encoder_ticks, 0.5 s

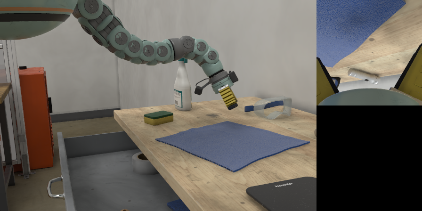R joints 33 13 8 15 -7 -26 32, 551 -396 972, 5 -48 -88, 96 27 -9, 87. Torso joints 777. Camera -608 -718 1233, 86 46 -21, 46 -89 -3
2423,2201,2138,2215,1963,1750,2415,87,777

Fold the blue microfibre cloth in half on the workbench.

2505,2175,2067,2253,1917,1736,2383,87,778
